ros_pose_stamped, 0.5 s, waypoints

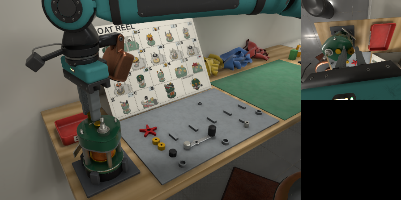R 834 293 138, 0 0 -100, 86 -51 0, 26. Camera 579 667 409, 26 -83 -49, -96 -29 -2
pose: {position: {x: 0.8341, y: 0.2929, z: 0.1376}, orientation: {x: 0.870, y: 0.494, z: 0.001, w: 0.002}}
gripper: {position: 0.0258}

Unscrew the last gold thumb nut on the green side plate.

pose: {position: {x: 0.8346, y: 0.2933, z: 0.1375}, orientation: {x: 0.876, y: 0.483, z: 0.000, w: 0.002}}
gripper: {position: 0.0138}
